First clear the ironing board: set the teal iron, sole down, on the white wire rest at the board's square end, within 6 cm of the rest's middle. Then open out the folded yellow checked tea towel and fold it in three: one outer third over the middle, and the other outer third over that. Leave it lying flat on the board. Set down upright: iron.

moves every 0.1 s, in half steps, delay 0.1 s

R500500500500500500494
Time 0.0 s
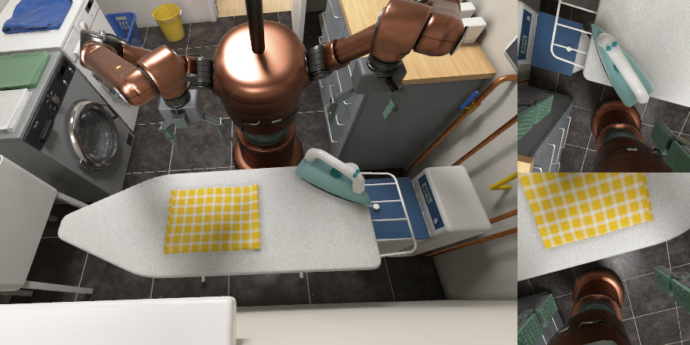C563 R442655358500600500400500498138e376613410 L558642361500600500400500497138e606612424

R497502494 L500502500500490500500
R489504483500500500480 L498504498500474500492e503510488
R477510462 L497508494500446500500
R465516441500500500474 L495512488500418500487e504514480
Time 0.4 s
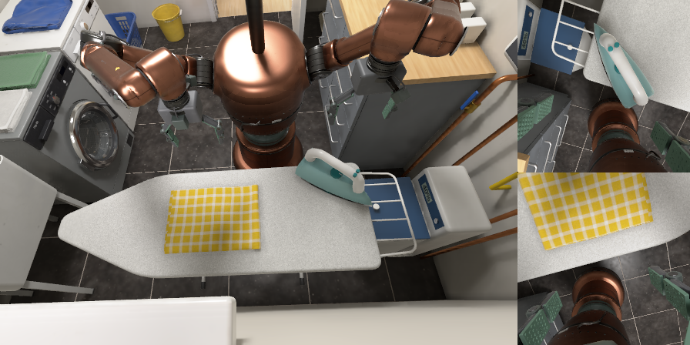C563 R440655355500600500400500498119e376614409 L557643360500600500401500485133e606613422

R454522422 L493516483500394500500e499506486
R447524411500500500474 L491520483500378500493e495500490
R443528407 L492522481500370500500e493498493
R445532409498500500474 L492522481500366500491e495504488
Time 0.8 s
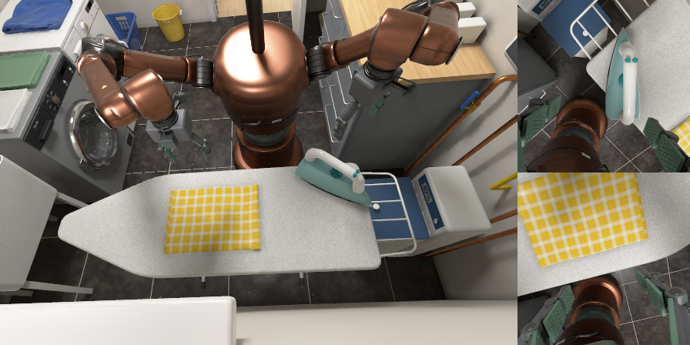C563 R433659341501600501400501498088e377617404 L556646358500600500430500429118e606614421

R447538411 L492522481500366500500
R451544418 L492520481500366500491
R451564418498500502500 L492520481500366500500
R451590418e503536464 L492520481498364500491e497506486
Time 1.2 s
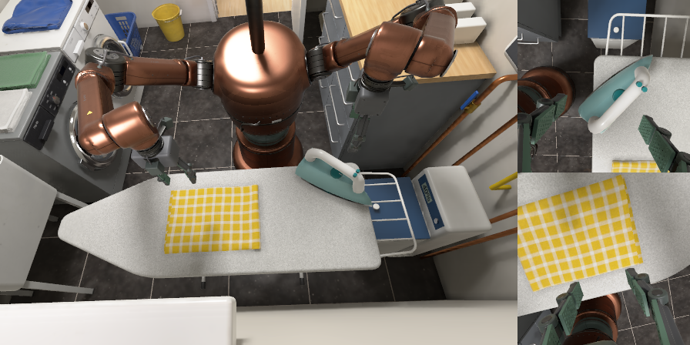C563 R424666327501600501400501498070e378621398 L555649354500600500499500400106e604614419

R454610422e497540466 L492522481498364500500
R459620432e493544467 L492522481500364500492
R470606451e490540473 L492522481500364502500e495504488
R477584466e492532481 L492520481500366500492e495504488
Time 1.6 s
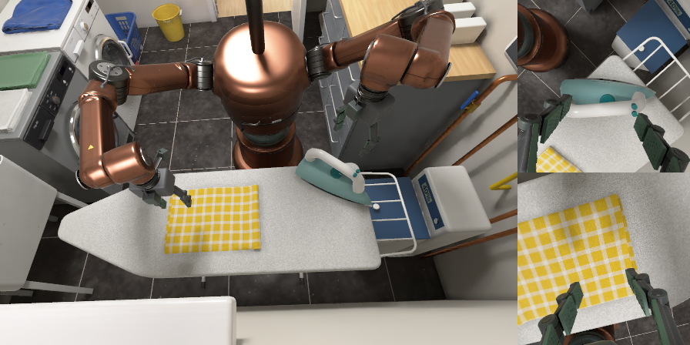C563 R418685315500600501400500498070e378628392 L554653351500600500569500427095e603614417

R488552479 L492522481500366500500e495504488
R495526490 L492522481500364500491e495504486
L491520483500364500500
L492522481498364500492
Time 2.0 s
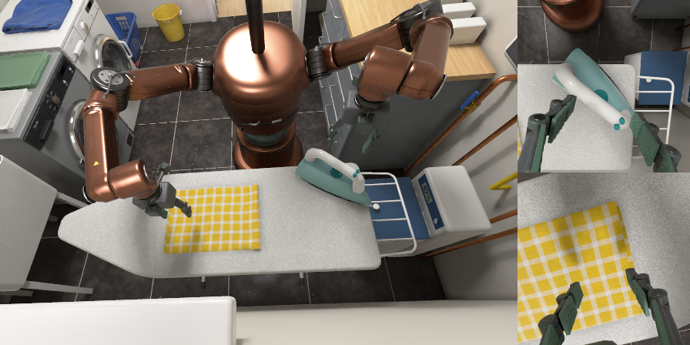C563 R416691313500600500400500498070e377631390 L552656348500600501600500495082e602615414

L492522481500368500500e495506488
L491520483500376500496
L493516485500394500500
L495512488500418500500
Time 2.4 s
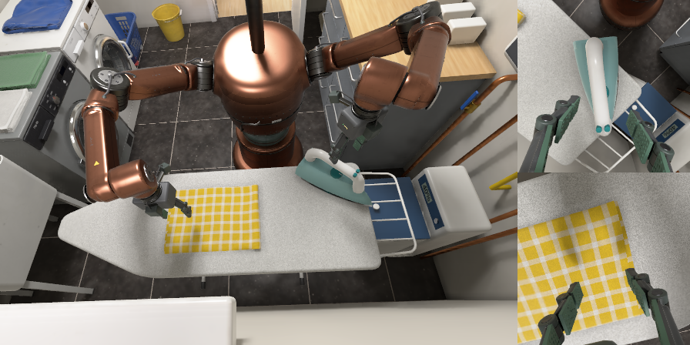C563 R416692313500600500400500498070e377631390 L551660345500600500579500562075e601615412

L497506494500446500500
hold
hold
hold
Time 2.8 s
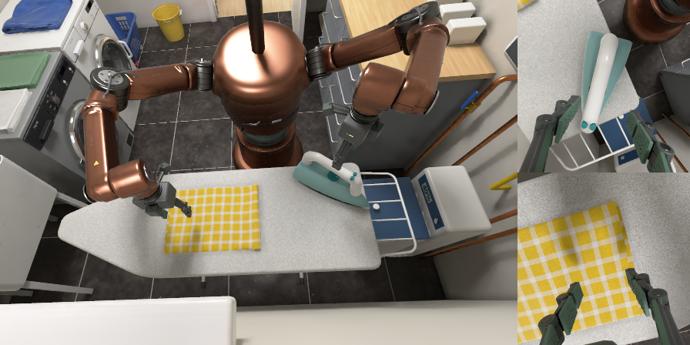C563 R416691313500600500400500498070e377631391 L550661344500600500562500578075e600615412

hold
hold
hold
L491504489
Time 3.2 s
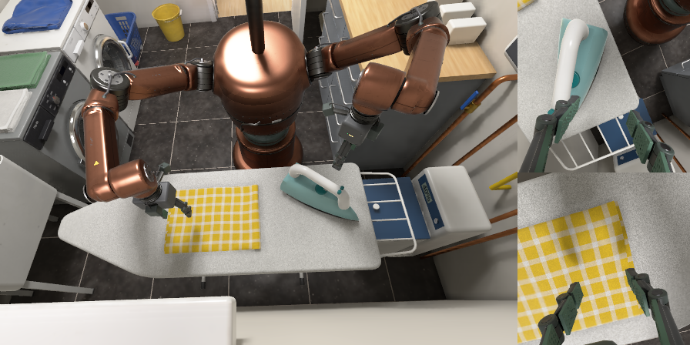C563 R416691313500600500400500498070e377631391 L550661344500600500562500578075e600615412

L476510476498498500500
L455520456
L440528443500496500497
L435538438500496500500
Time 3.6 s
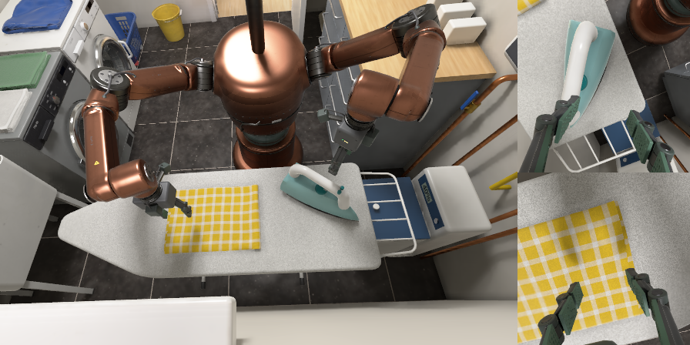C563 R416691313500600500400500498070e377631391 L545663338500600500561500579074e595614407

L441550441500496500489
L459560459498498500500
L478566478498498500490
L493562493
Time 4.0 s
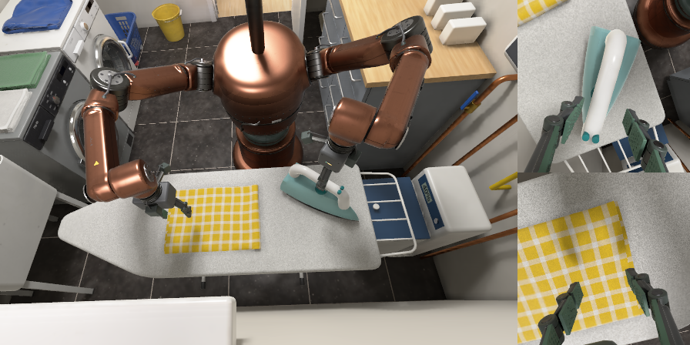C563 R416692313500600500400500498070e377631391 L537671330500600501560499580062e589616400

L498552500
L500534500
hold
hold
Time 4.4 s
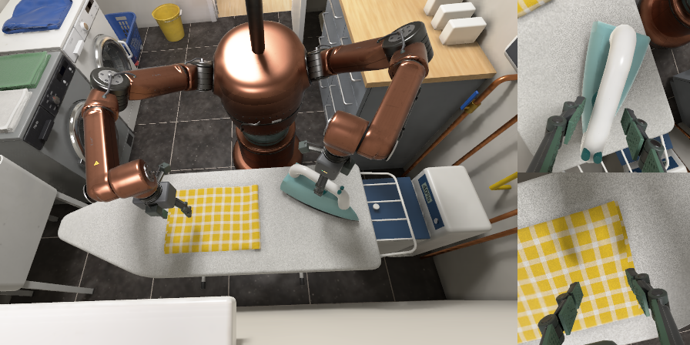C563 R416691313500600500400500498070e377631391 L537680329500600500560500580058e590619398

L500500502500502500460
L500500502500502500460
L500500502500500500460
L500500502500500500460
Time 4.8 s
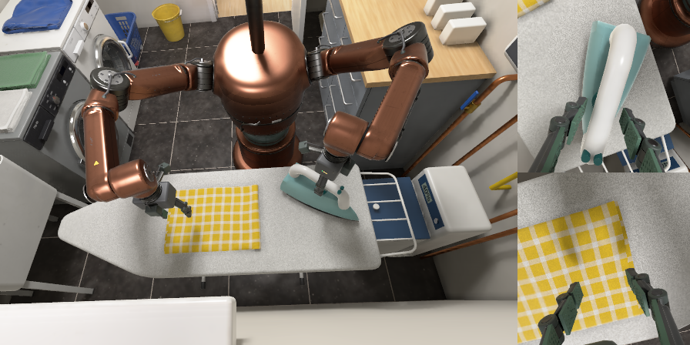C563 R416691313500600500400500498070e377631391 L537680330500600500560500580046e591619398

L500498502500500500460
L500498500500500500463
hold
hold
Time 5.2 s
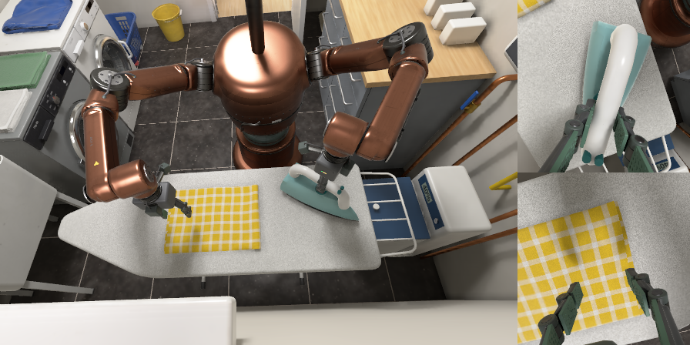C563 R416692313500600500400500498070e377631391 L536680329500600500560500580028e590619398

hold
hold
L502478504
L506460502500502500500
L526444500500510502500
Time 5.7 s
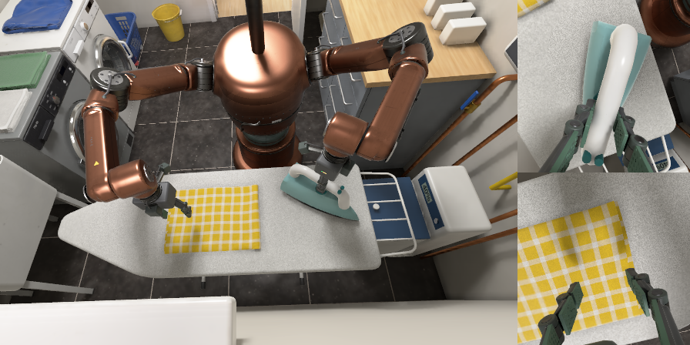C563 R416692312500600500400500498070e377631390 L537679329501600500560499580028e590619398

L547438496498522502500
L577446492498534502500
L599466486500540500500
L610480483500546500500e543518518
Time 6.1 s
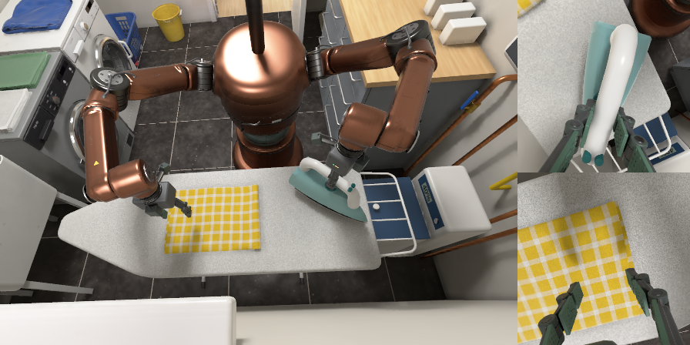C563 R416691313500600500400500498070e377631391 L548671328500600500572500569028e595620400

L614490483500548500500e541520515
L614490483500548500500e539520517
L616492483500548500500e537524515
L614492483500548500500e533524513
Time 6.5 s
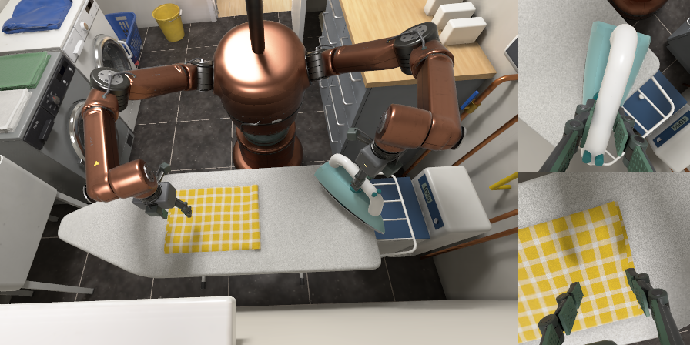C563 R416691313500600500400500498070e377631391 L566671325500600500589500546028e601623403

L614494483500548500500e527522508
L614490483498548500500e524520506
L612492485498546500500e520518504
L599500486498542498500e518520501
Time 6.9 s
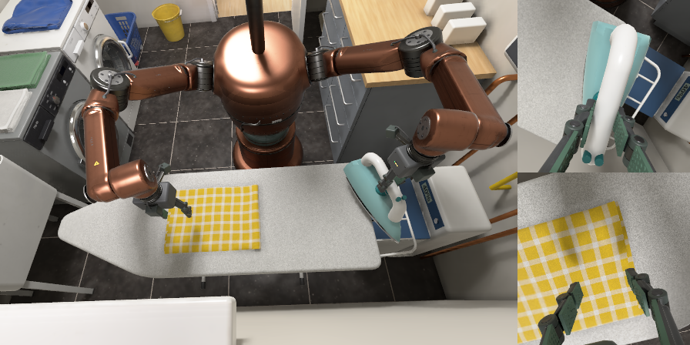C563 R416691313500600500400500498070e377631391 L583671322499600500597501523028e605626404

L583510489500536498500e514520499
L555524492500524498500e514518503
L530534496500514500500e514516501
L512540499e516516505
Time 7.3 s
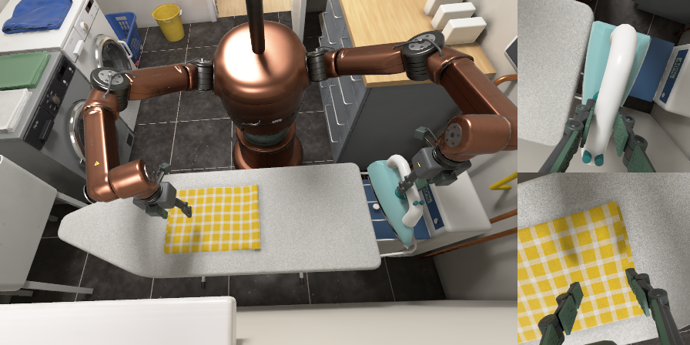C563 R416692312500600500400500498070e377631391 L597676320500600500600500503028e609631404

L504538502e514514505
L500524504e508508503
Le504504502
hold
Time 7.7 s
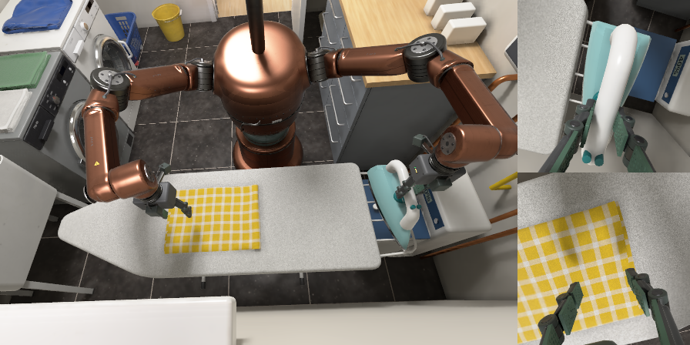C563 R416692312500600500400500498070e377631391 L598682320500600500600500502028e611633405

L498490502
hold
hold
L498492502
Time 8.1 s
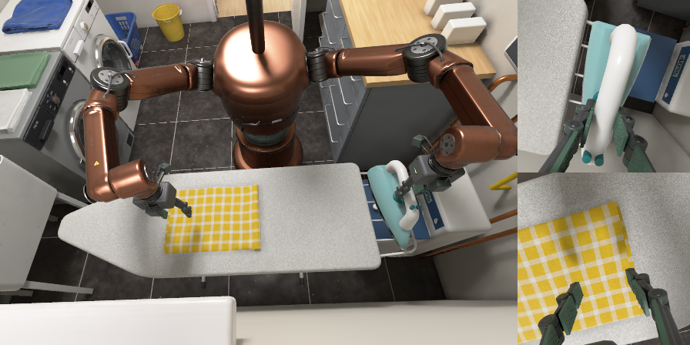C563 R416692312500600500400500498070e377631391 L597682320500600500600500503028e611633405

L498496504
L498500504
L500502502
L500502502
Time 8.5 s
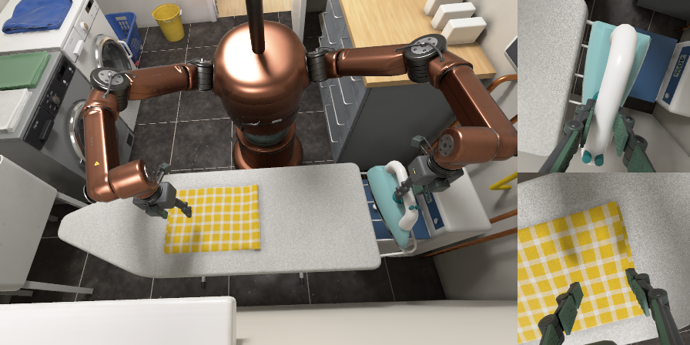C563 R416692312500600500400500498070e377631391 L597684320500600500600500503028e611633405

L500502502
L498504504
L498508502
L500492502500500500500
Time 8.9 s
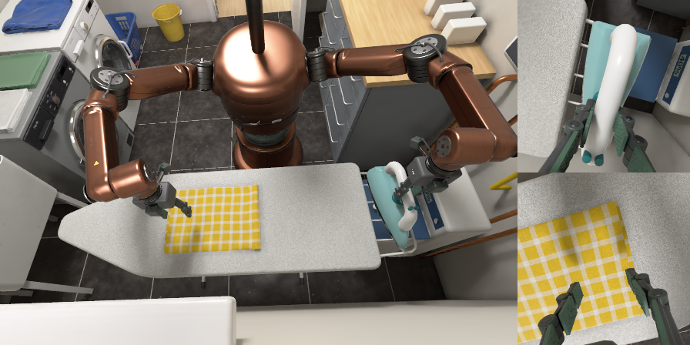C563 R416691313500600500400500498070e377631391 L597684320501600500600499502028e612633405

hold
hold
hold
hold
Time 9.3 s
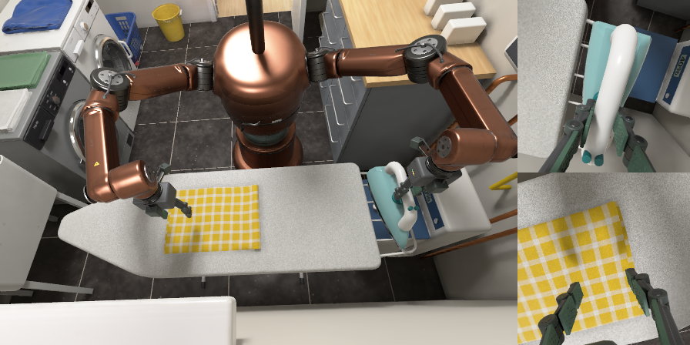C563 R416692312500600500400500498070e377631391 L597684320500600500600500502028e612634405

hold
L500490502500500500530
L500498502
L500502502500500500529
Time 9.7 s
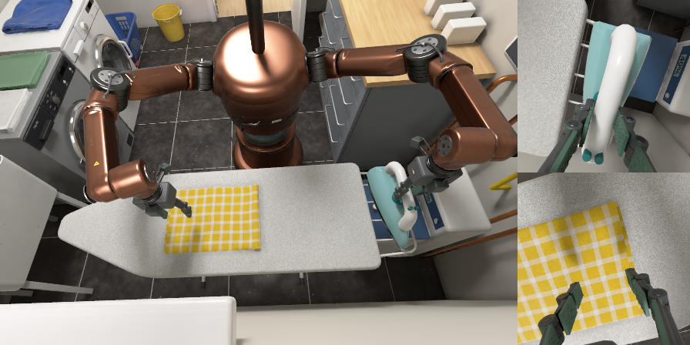C563 R416691313500600500400500498070e377631391 L597683320500600500600500502036e611633405

L500494500
L500468500500500500519
L500432502
L502404504500500500503
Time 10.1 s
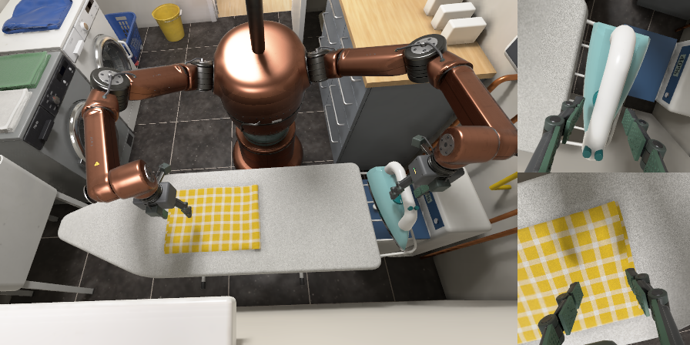C563 R416692313500600500400500498070e377631390 L597680320500600500600500502063e610632404

L509388511496500500500
L519384518492500499500
L535392533486500499500
L549406542482500501500
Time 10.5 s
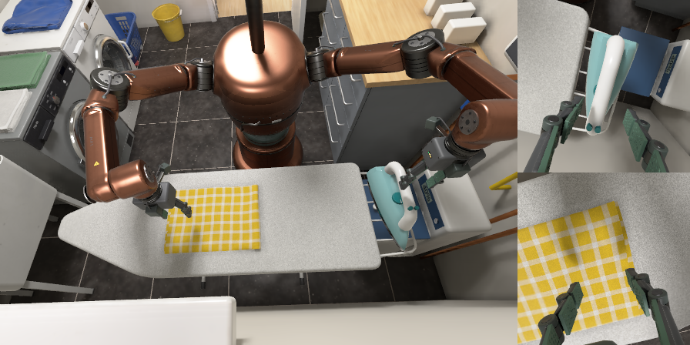C563 R416692313500600500400500498070e377631391 L600661323500600496600500502065e608627406

L549430542482500501500e533482563
L539450533484500499500
L522472520
L509486509
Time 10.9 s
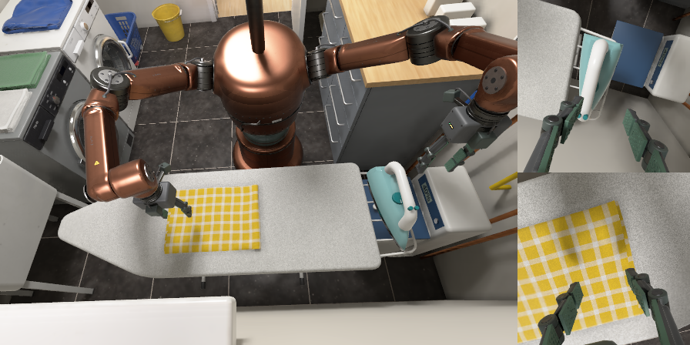C563 R416691313500600500400500498070e377631390 L607652328500599487600500502065e613625415

hold
hold
hold
hold
hold
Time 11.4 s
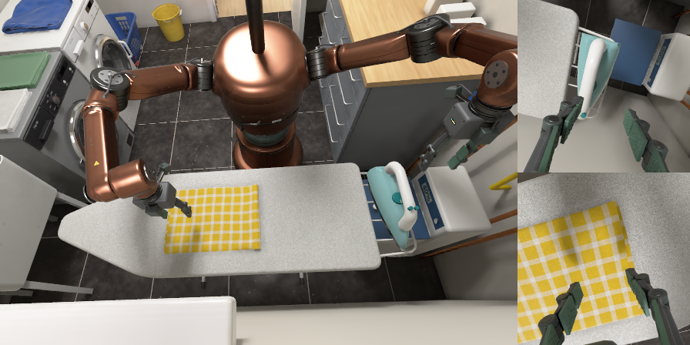C563 R416691313500600500400500498070e377631391 L607651329500599486600500502065e613625415

R500514500
R498532502
R496550502
R496560502
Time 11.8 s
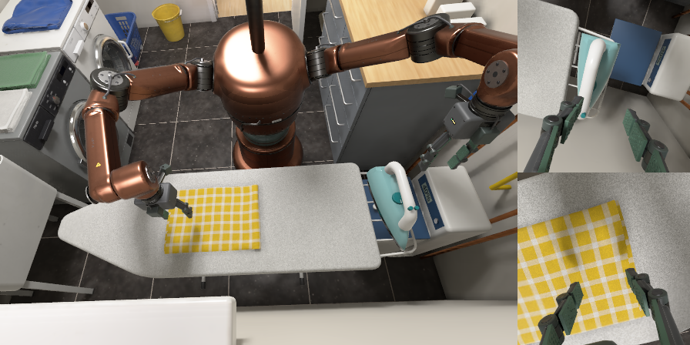C563 R416696313500600500400500498070e376632390 L607651329500599486600500502065e613625415

R496560500
R498552502
R498534500
hold
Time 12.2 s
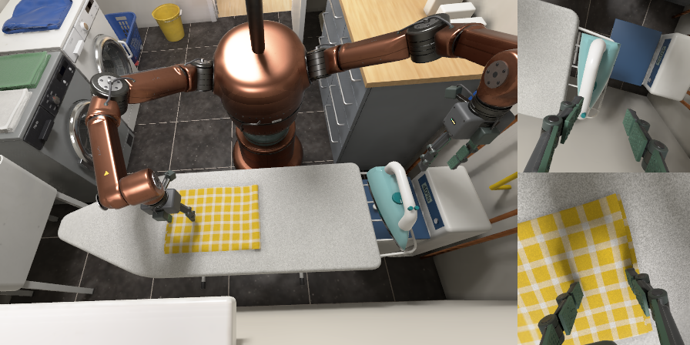C563 R415704313500600500400500498070e374635389 L607651329500599486600500502065e613625415

hold
hold
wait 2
R506502500500500500490
R510500501500500500490
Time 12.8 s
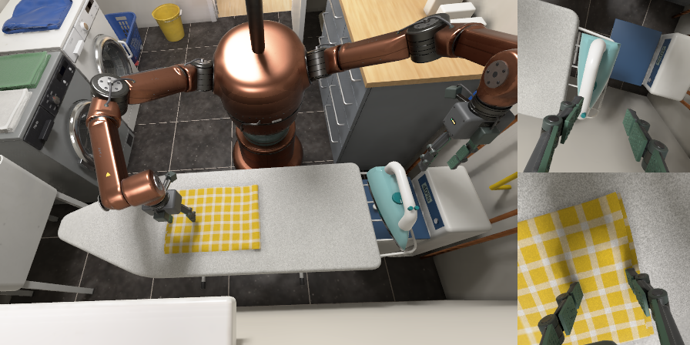C563 R415705313500600500400500498070e374635389 L607651329500599486600500502065e613625415

R516500501500500500490
R518500501500500498490
R520500502500500498490
R520500502500500498490
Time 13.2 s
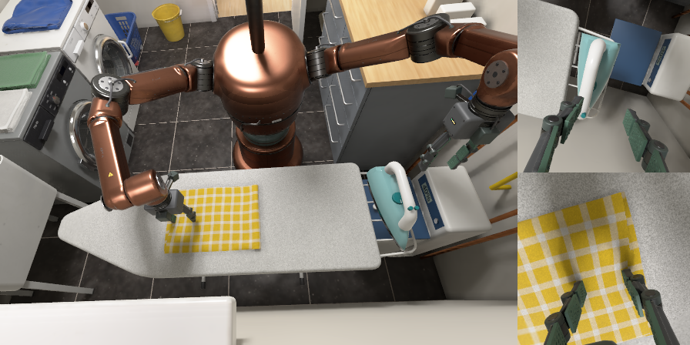C563 R417705313499600500400499498056e375635389 L607651329500599486600500502065e613625415

R520502502500500500490e512492495
R520502502500500500490
R514502501500500500490
R508502501500500498490
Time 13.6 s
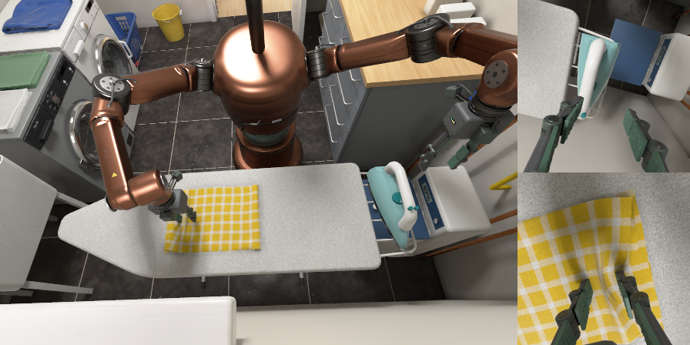C563 R420705313500600500400500498035e377634388 L607651329500599486600500502065e613625415

R504502500500500498490
hold
R500500502500500500497
hold
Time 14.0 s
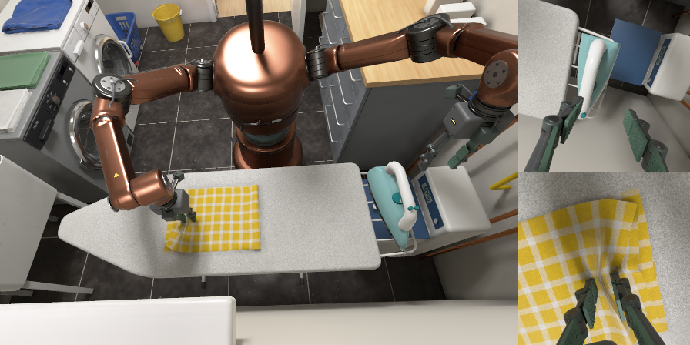C563 R421705313500600500400500498022e377634388 L607651329500599486600500502065e613625415

R500498500500500500497
R500494500
R502492500500500502497
R504492500
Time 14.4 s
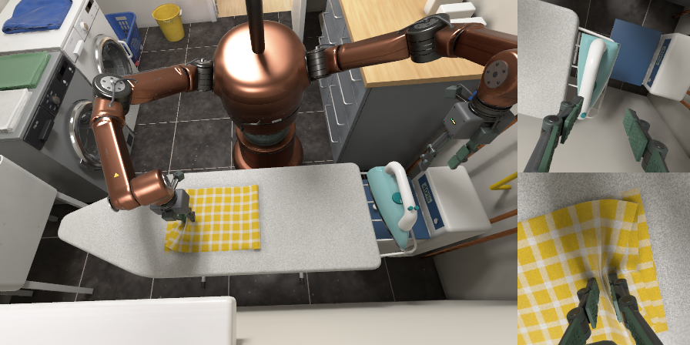C563 R421705313500600500400500498017e377634388 L607651329500599486600500502065e613625415

R504492500
R502496502500500500500
hold
R500498502500500500492
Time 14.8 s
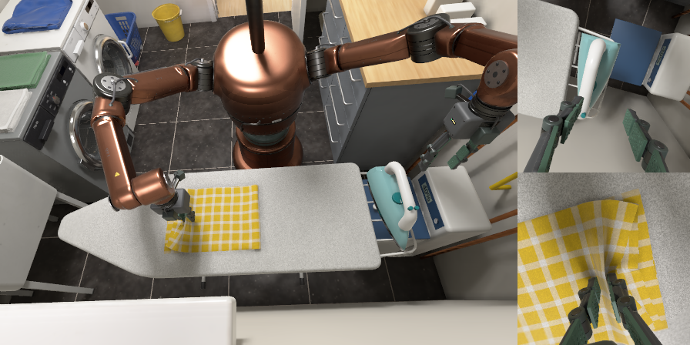C563 R422704313499600500400499498015e378634388 L607651329500599486600500502065e613625415

R500498500500500500485
hold
hold
hold
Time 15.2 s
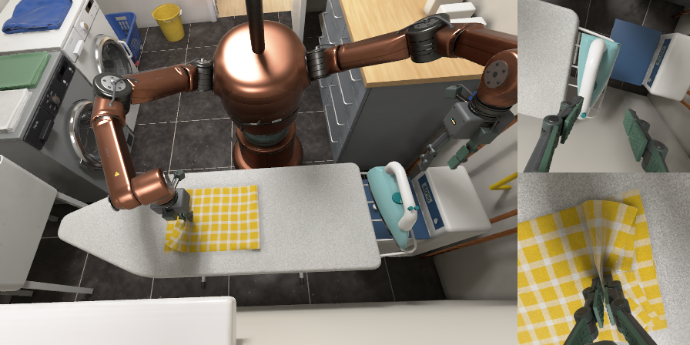C563 R422703313499600500400499498003e378634388 L607651329500599486600500502065e613625415

hold
hold
R500492502
R500480502
R500448500
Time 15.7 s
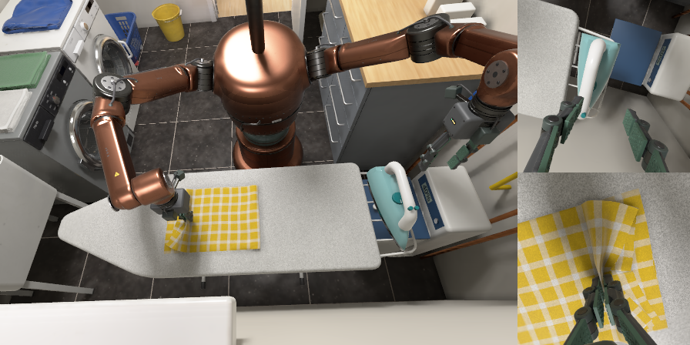C563 R422703313499600500400499498003e378633388 L607651329500599486600500502065e613625415

R500422500
R500430502
R500458502
hold
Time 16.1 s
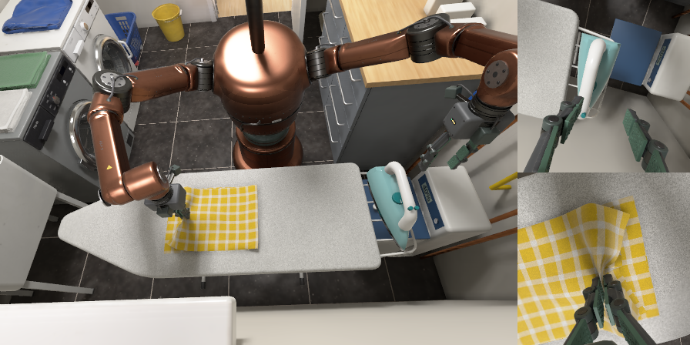C563 R422693313500600500400500498003e379631389 L607651329500599486600500502065e613625415

hold
hold
hold
hold
hold
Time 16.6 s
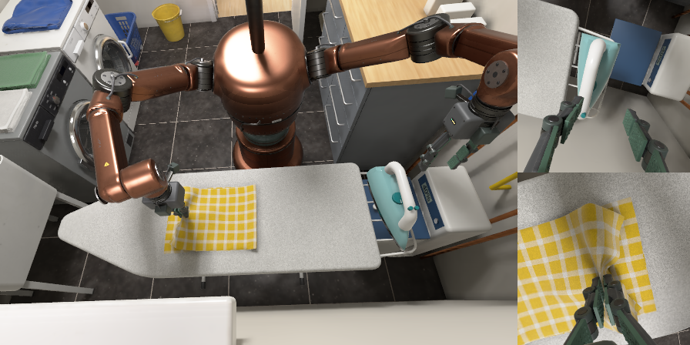C563 R422692313499600500400499498003e379630389 L607651329500599486600500502065e613625415

R514484501
R530464502498500498500e520480500
R558430503496500496500
R582406503496500496500
R606390505495500494500
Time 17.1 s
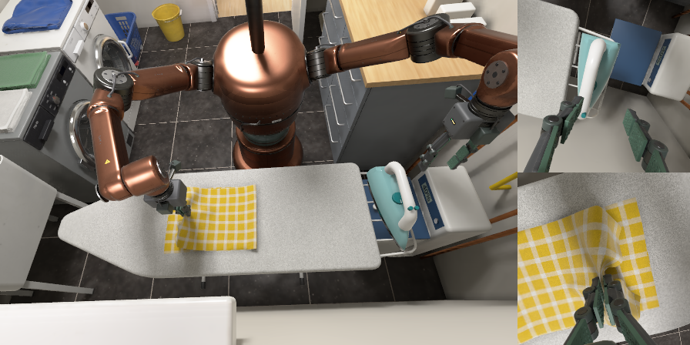C563 R428685313501600499400501498003e384627388 L607651329500599486600500502065e613625415

R624390506495500494500
R638396511493498491500e581458491
R647406514491498491500e585458495
R655422515489498489500e585462495
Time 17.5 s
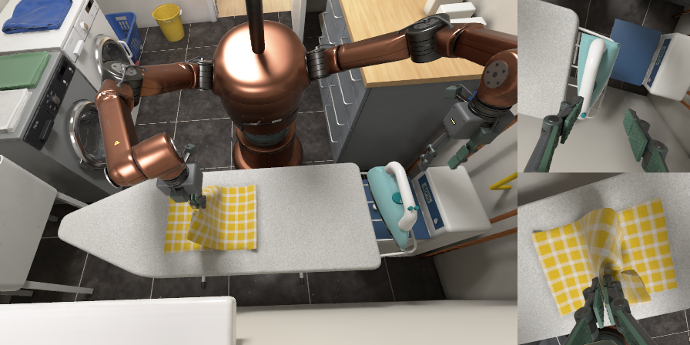C563 R448668314504600496400504497003e397620386 L607651329501599486600500502065e613625415

R663438515487500487500e583470493
R669460514485500485500e579478492
R672482512485498485500e575488490
R674510512483498485500e569496488
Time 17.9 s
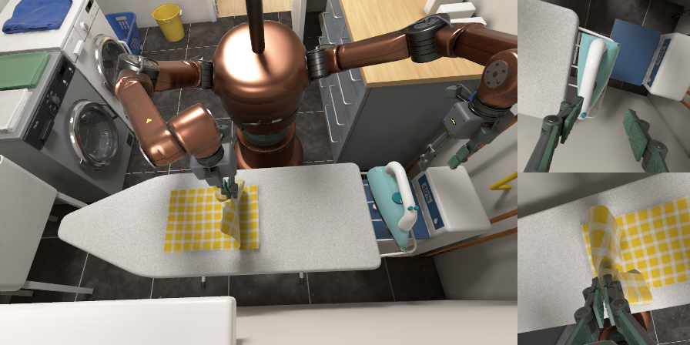C563 R474658316511599489401510497003e411616385 L607651329500599486600500502065e613625415

R672532510483496483500e563502485
R666554510483496483500e562508483
R660566507485496483500e560516481
R654580507485496485500e564522477
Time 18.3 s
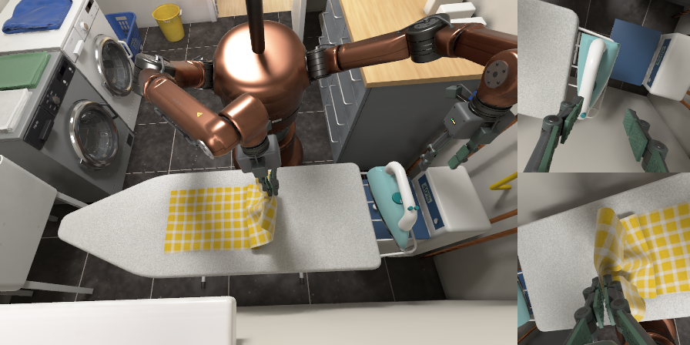C563 R502663318519596480402518493003e423617382 L607651329500599486600500502065e613625415

R650590504487498485500e570528476
R644602506489498487500e578534474
R636610503491498489500
R626612502
